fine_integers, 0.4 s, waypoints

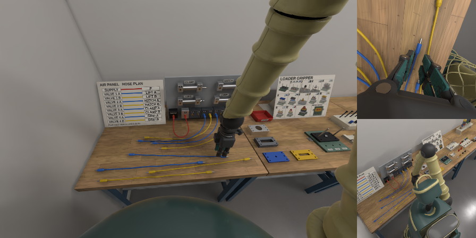R 493 -178 64, 1 -6 -100, -100 -8 0, 24. Head 6 43. Camera 133 8 609, 73 7 -68, 10 -100 0
49250,-17828,6390,22732,-21037,733,2385,985,7508

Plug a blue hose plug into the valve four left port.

49175,-17738,2068,22418,-21378,706,2385,964,7492
